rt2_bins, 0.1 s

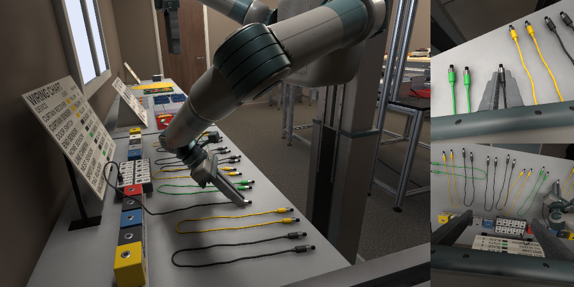R 517 -80 431, 0 0 -100, 0 100 0, 128. L 410 229 18, -61 20 -76, 32 95 0, 13. Base. Camera 624 841 447, -22 -90 -36, -96 26 -6

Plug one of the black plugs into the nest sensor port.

0 128 128 128 128 128 128 0 130 128 137 127 120 128 255 128 128 128
